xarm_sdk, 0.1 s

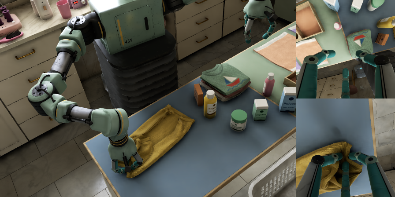R 562 -274 835, 0 0 -100, -63 -77 0, 19, tips 0 -18 145, 15 9 145, -15 9 145. L 438 342 1069, 0 0 -100, 34 -94 0, 60, tips 0 38 147, 33 -19 147, -33 -19 147. Base. Camera 1143 -354 1704, -68 23 -70, 43 89 -12
right.set_servo_cartesian([561.9, -274.0, 835.0, -179.8, 0.0, -39.3])
right.set_gripper_position(114)
right.move_thumb(0.0, -17.7, 144.7)
right.move_index(15.2, 8.9, 145.2)
right.move_middle(-15.0, 8.6, 144.7)
left.set_servo_cartesian([438.5, 341.7, 1068.9, 179.9, 0.0, 20.0])
left.set_gripper_position(357)
left.move_thumb(0.0, 37.7, 146.7)
left.move_index(32.9, -18.8, 146.7)
left.move_middle(-32.7, -19.1, 147.1)
base.move(0.0, 0.0, 0.0)

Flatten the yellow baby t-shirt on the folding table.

right.set_servo_cartesian([561.1, -273.3, 832.0, -180.0, 0.1, -39.3])
right.set_gripper_position(0)
right.move_thumb(0.0, -5.7, 139.7)
right.move_index(-0.8, -1.1, 136.2)
right.move_middle(1.0, -0.4, 135.7)
left.set_servo_cartesian([438.8, 341.6, 1068.8, 179.9, 0.0, 20.0])
left.set_gripper_position(359)
left.move_thumb(0.0, 37.8, 146.7)
left.move_index(33.0, -19.4, 146.6)
left.move_middle(-32.8, -19.2, 147.0)
